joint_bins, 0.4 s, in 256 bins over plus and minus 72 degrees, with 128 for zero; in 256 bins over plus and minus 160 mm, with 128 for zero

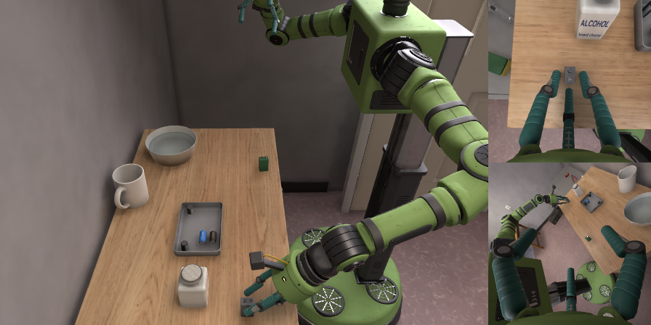R joints 60 33 -15 123 -77 88 4, 393 -48 376, 12 88 -45, 98 -19 -11, 102. L joints 110 104 -128 89 -78 33 6, 426 598 39, 65 -1 -76, 38 -87 33, 35. Torso joints 830. Camera 447 985 715, 0 -77 -63, -100 1 0

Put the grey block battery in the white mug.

128 128 128 128 128 128 128 255 128 128 128 128 128 128 128 34 128
